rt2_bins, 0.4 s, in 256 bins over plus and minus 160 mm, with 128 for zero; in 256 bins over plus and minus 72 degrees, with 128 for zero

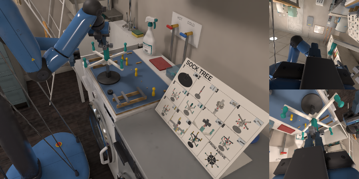R 450 -65 1131, 25 43 -86, -87 50 -1, 11. L 291 -6 1018, -17 -98 0, 98 -17 0, 0. Base. Camera 174 -983 1570, 35 71 -62, 90 -44 0

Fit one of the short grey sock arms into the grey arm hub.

0 128 128 123 128 128 128 254 128 128 128 128 128 128 255 128 128 128
